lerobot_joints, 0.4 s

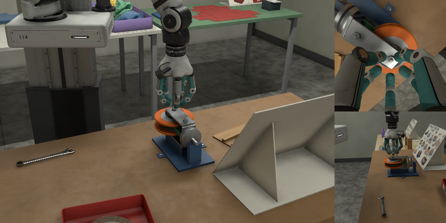R joints -58 37 107 0 36 -128, 332 439 149, 0 0 -100, -99 -11 0, 33, tips 0 -25 147, 23 -7 147, 14 20 146, -14 20 147, -23 -8 147. Torso joints 861. Camera 1439 381 664, -89 3 -45, 3 100 1
{"j1.pos": -58.2, "j2.pos": 37.1, "j3.pos": 106.9, "j4.pos": -0.3, "j5.pos": 35.8, "j6.pos": -128.1, "grip.pos": 21, "thumb_x.pos": 0.0, "thumb_y.pos": -24.6, "thumb_z.pos": 146.8, "index_x.pos": 23.1, "index_y.pos": -7.4, "index_z.pos": 146.7, "middle_x.pos": 14.3, "middle_y.pos": 19.8, "middle_z.pos": 146.4, "ring_x.pos": -14.2, "ring_y.pos": 19.7, "ring_z.pos": 146.6, "little_x.pos": -22.8, "little_y.pos": -7.6, "little_z.pos": 146.8, "t1.pos": 861.2}

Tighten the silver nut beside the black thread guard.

{"j1.pos": -58.2, "j2.pos": 36.6, "j3.pos": 106.9, "j4.pos": -0.3, "j5.pos": 36.3, "j6.pos": -137.3, "grip.pos": 21, "thumb_x.pos": 0.0, "thumb_y.pos": -24.7, "thumb_z.pos": 146.8, "index_x.pos": 23.8, "index_y.pos": -7.3, "index_z.pos": 146.3, "middle_x.pos": 14.4, "middle_y.pos": 19.9, "middle_z.pos": 146.3, "ring_x.pos": -14.3, "ring_y.pos": 19.8, "ring_z.pos": 146.6, "little_x.pos": -23.0, "little_y.pos": -7.6, "little_z.pos": 146.8, "t1.pos": 861.2}
